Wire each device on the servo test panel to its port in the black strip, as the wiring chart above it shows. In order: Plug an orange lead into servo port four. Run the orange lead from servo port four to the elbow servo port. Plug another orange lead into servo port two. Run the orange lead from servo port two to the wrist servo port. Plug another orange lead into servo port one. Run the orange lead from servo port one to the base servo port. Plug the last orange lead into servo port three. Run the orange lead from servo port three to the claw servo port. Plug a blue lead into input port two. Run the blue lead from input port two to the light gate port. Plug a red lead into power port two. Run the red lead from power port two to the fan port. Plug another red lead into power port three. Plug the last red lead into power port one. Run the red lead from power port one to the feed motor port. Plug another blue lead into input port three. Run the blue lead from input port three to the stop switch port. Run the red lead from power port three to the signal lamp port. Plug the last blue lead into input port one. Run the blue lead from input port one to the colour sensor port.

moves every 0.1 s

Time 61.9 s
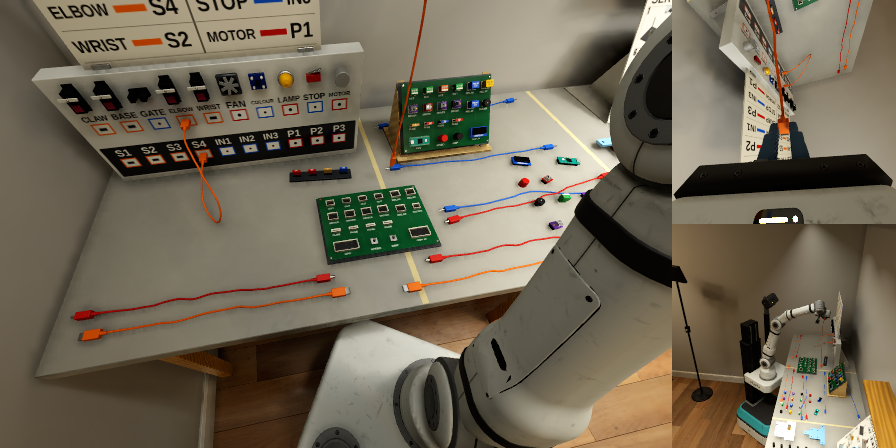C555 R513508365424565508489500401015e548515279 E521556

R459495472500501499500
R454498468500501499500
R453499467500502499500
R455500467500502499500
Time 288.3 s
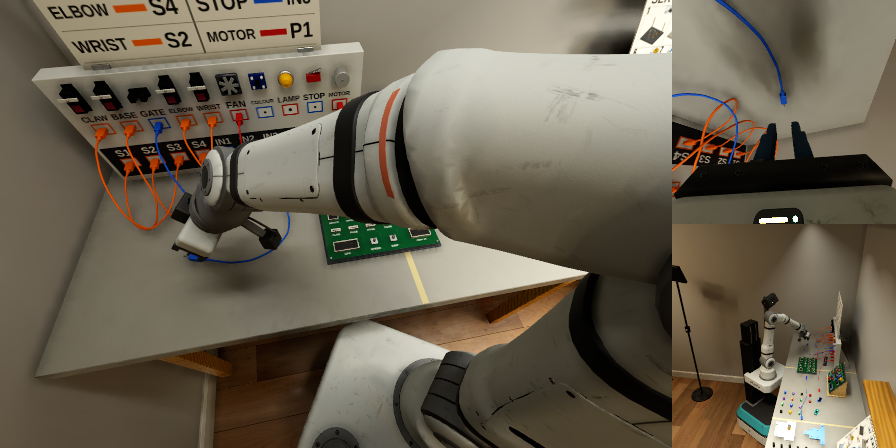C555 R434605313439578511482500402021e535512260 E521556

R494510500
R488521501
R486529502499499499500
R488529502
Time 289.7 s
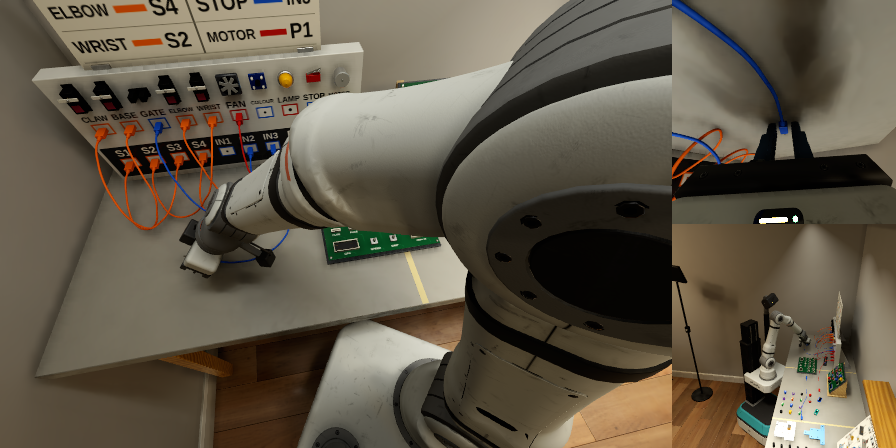C555 R429623314439579510483500401021e522516269 E521556

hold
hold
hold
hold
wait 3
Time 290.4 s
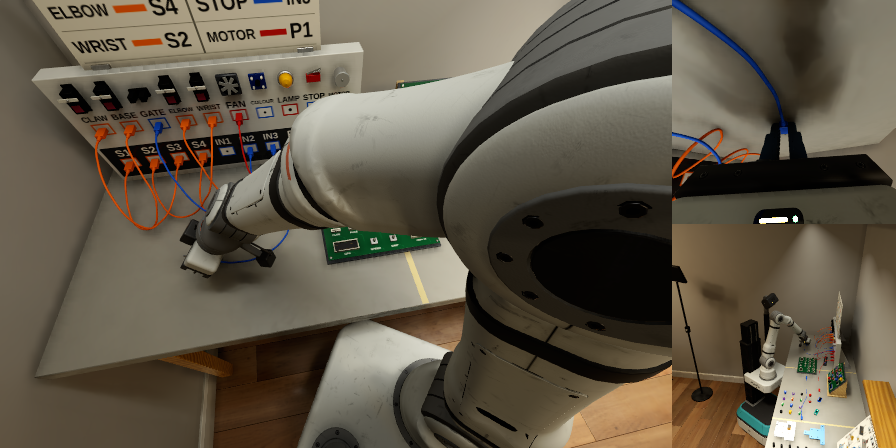C555 R429623314439578510483500401011e522516268 E521556

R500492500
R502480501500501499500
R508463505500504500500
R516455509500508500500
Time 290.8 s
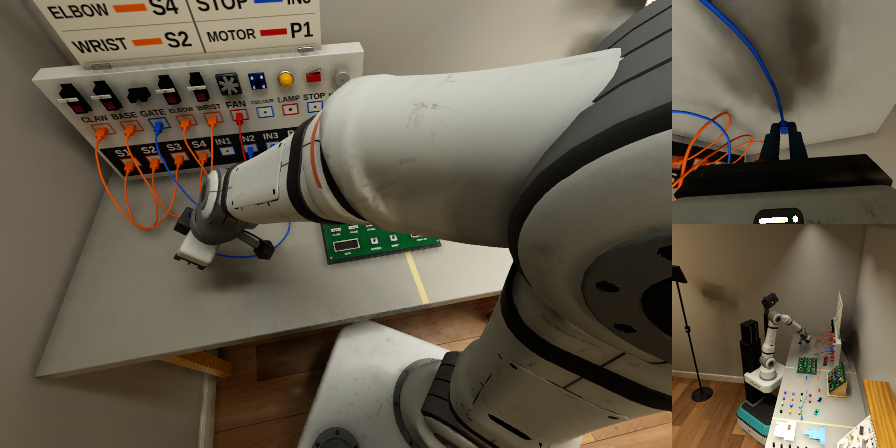C555 R431613315439579512480500402012e527514265 E521556

R525455515500513500500
R531461519500517500500
R535469522499519500500
R536475523499519499500
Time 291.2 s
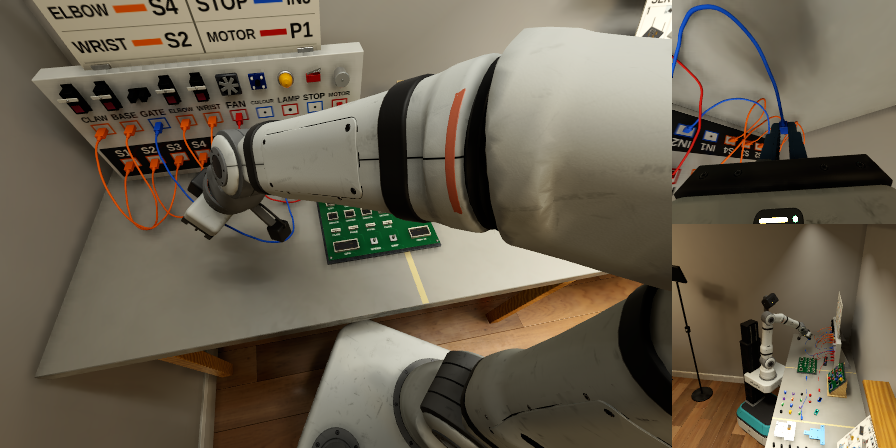C555 R442599322443579524461499408011e540512256 E521556

R537479523500520499500
R537481524500520499500
R537482525500520500500
R537484528500520500500
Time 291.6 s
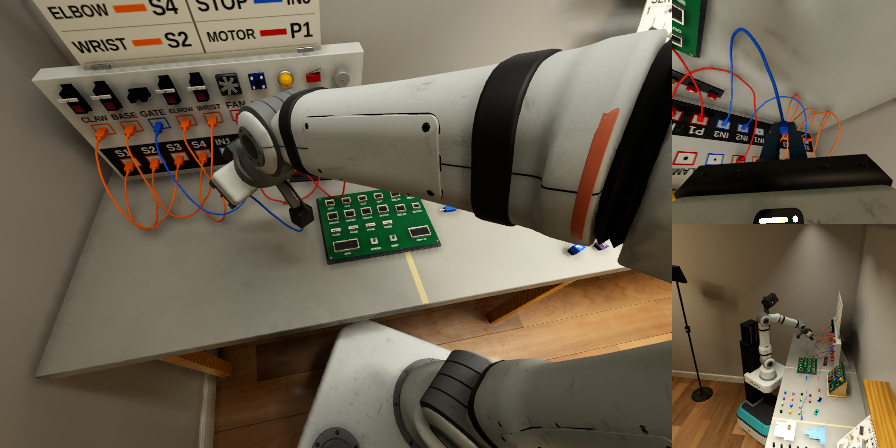C555 R458590333453579539435499424011e548512250 E521556

R538486530500520500500
R538488533500520499500
R536490537500520499500
R534493540500520500500
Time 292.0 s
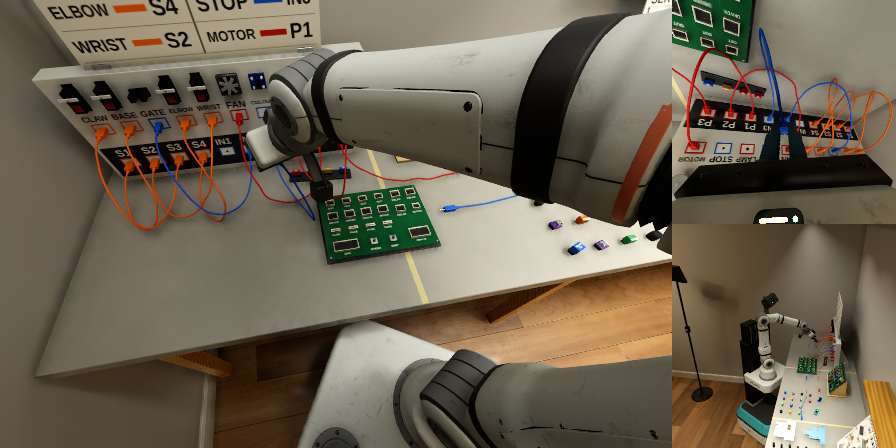C555 R472586344464579549418499442011e550512247 E521556

R531496542501520500500
R529498543501520500500
R527500546501519500500
R524503548501518500500
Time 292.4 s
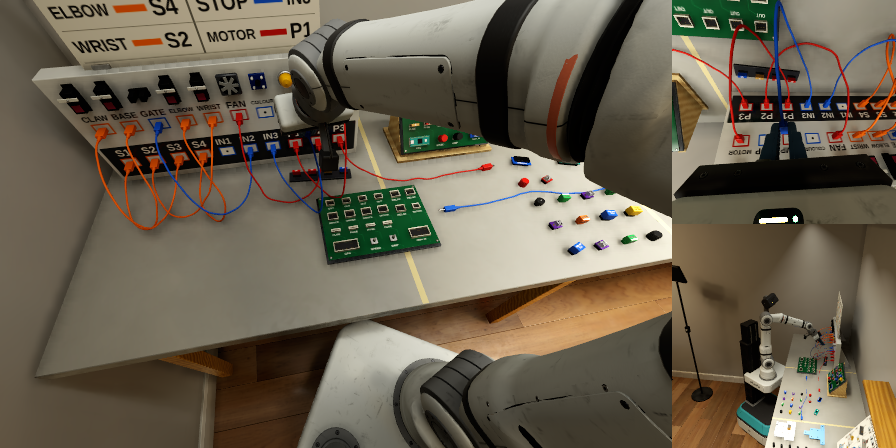C555 R485585364480579559405499470011e545511253 E521556

R517505544501514500500
R510507536500510500500
R504506526500505500500
R500505518
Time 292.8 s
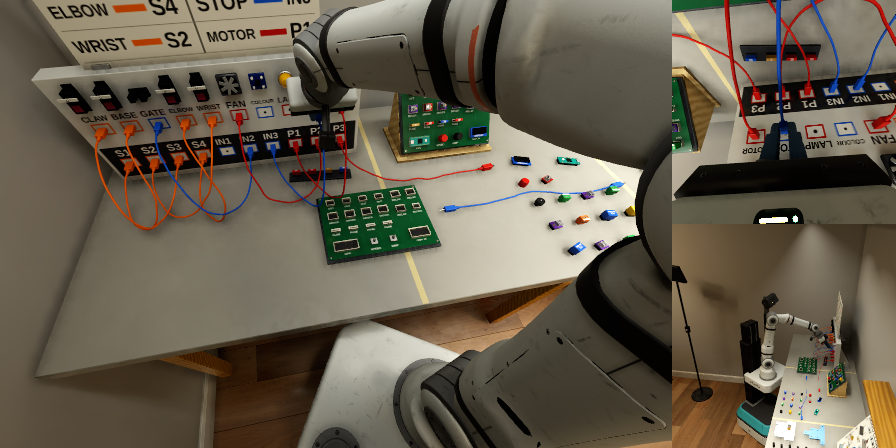C555 R489587377488579561402499481011e539512264 E521556

R499503509
hold
hold
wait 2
R500500500500501499500
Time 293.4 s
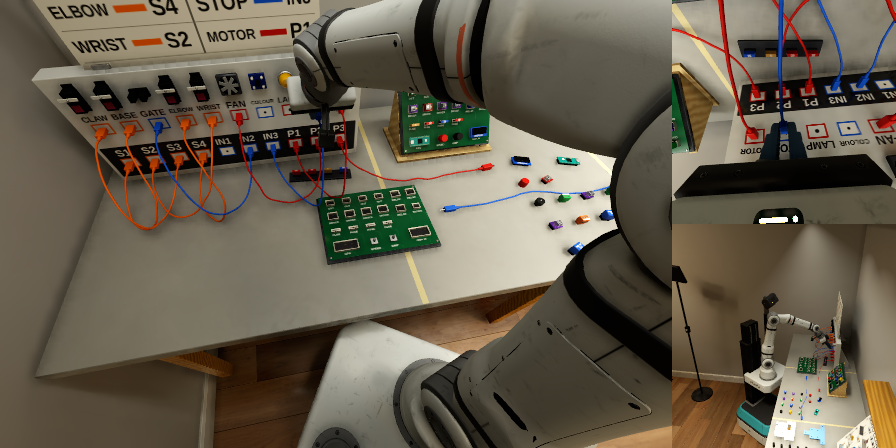C555 R488587379488578561402499481011e538513266 E521556

R499501501
R498502503500500499500
R498502505
R498502505
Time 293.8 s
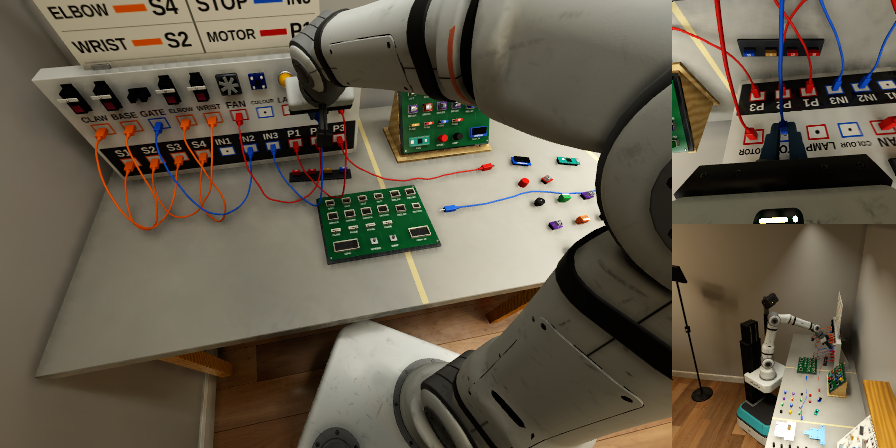C555 R488588380489579561402501482011e537513267 E521556

R499501505
R499500506
R499500506
R498500507500500500500
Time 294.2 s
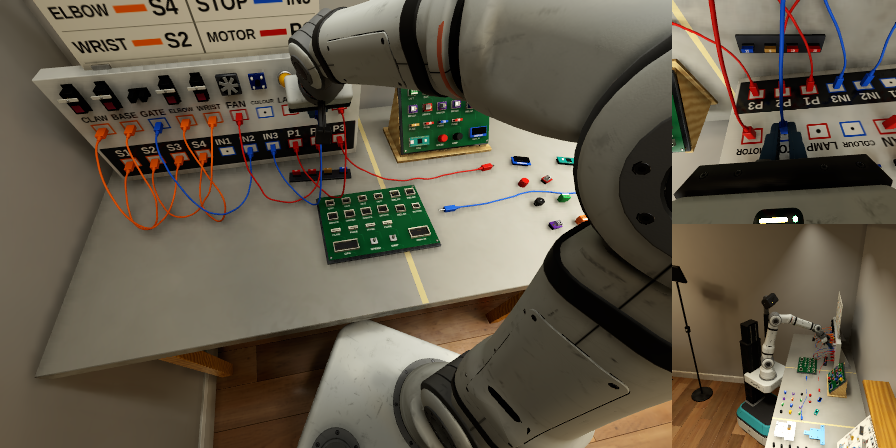C555 R487588382489579561402501482011e536513269 E521556

R498500507
R498500507
R498500508
R498500510
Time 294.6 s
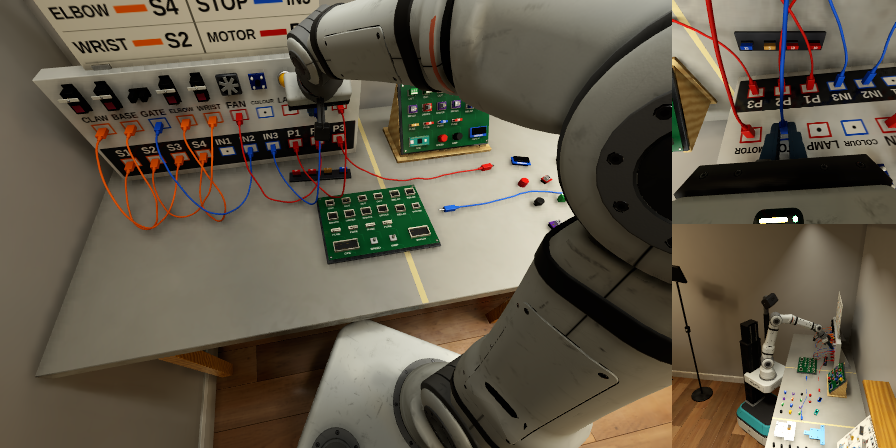C555 R487588384490580560402501482011e535514271 E521556

R498500512
R498500509
R500500501501500500500
hold
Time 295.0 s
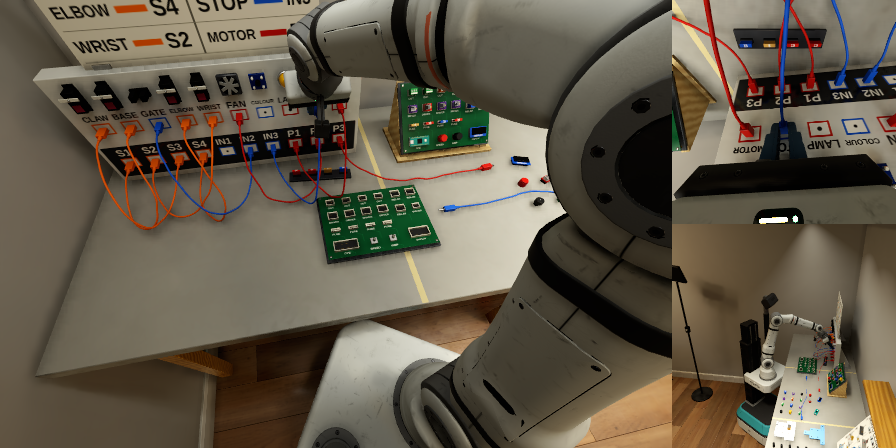C555 R487588385490580560402501482011e535514272 E521556

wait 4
R500500500
hold
hold
hold
R500500500500500500511
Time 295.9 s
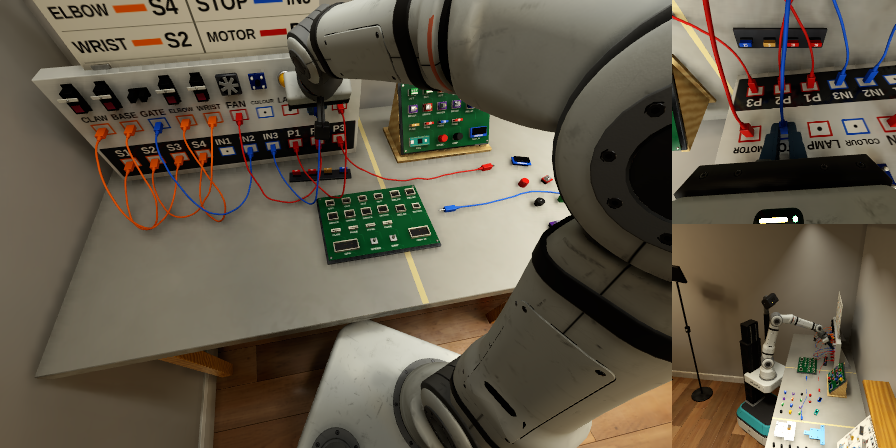C555 R487588385490579560402501482011e535514271 E521556

hold
hold
hold
hold
hold
